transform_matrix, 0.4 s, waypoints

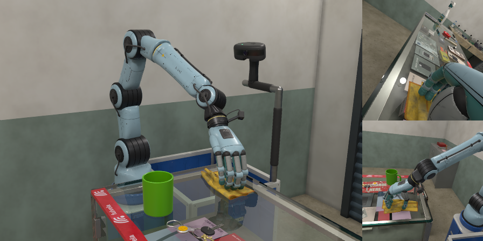R 167 614 920, 1 5 -100, 17 98 5, 56, tips 18 18 148, 25 92 149, 5 92 149, -15 88 145, -33 90 130. Camera 804 1464 1370, -46 -85 -25, -88 48 0
matrix: -0.985 0.170 0.010 0.167 0.171 0.984 0.054 0.614 0.000 0.055 -0.999 0.920; gripper: 0.056; thumb: 0.018 0.018 0.148; index: 0.025 0.092 0.149; middle: 0.005 0.092 0.149; ring: -0.015 0.088 0.145; little: -0.033 0.090 0.130

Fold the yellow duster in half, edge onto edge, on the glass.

matrix: -0.971 0.239 0.014 0.167 0.239 0.970 0.053 0.615 -0.001 0.054 -0.999 0.949; gripper: 0.043; thumb: 0.019 0.029 0.146; index: 0.025 0.086 0.148; middle: 0.005 0.087 0.148; ring: -0.015 0.085 0.145; little: -0.033 0.088 0.130
